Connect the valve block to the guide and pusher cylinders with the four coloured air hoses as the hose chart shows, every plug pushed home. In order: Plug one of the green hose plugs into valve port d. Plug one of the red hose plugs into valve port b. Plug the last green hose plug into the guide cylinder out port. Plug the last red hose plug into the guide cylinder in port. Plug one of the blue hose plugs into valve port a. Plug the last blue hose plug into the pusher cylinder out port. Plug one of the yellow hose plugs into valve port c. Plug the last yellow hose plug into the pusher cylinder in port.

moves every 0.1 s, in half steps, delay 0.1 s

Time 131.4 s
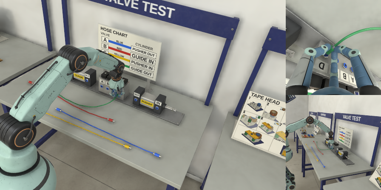C537 R484741568503598520403498525007t500484649i507507646m493507646e438638492

hold
R502500504
hold
hold
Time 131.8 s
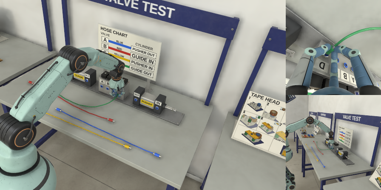C537 R484741568503598520403498525007t500484649i507507646m493507646e438639493

R502500504
R504500505
R505500506
R506500509
hold
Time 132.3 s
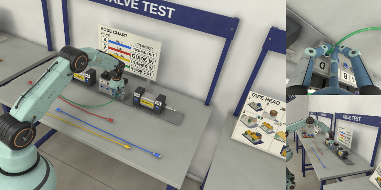C537 R485741568503598520403498525008t500484649i507507646m494507646e439639493

R504500511
hold
R507500510
hold
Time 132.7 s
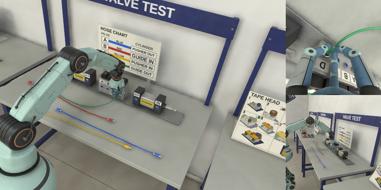C537 R485741569503598519403498525008t500484649i507507646m494508646e439640493

R506500509t500506497i495493498m503493498
Rt500509494i492489495m505488495
Rt500513492i491486493m507484493
Rt500518489i490483491m508481491
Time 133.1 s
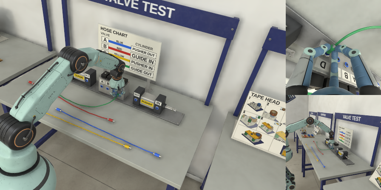C537 R485740569503598520403498525009t500483648i509507647m495507646e439640493

Rt500522488i490482490m508481490
Rt500524487i490482490m509481489
R507500508
R508500509
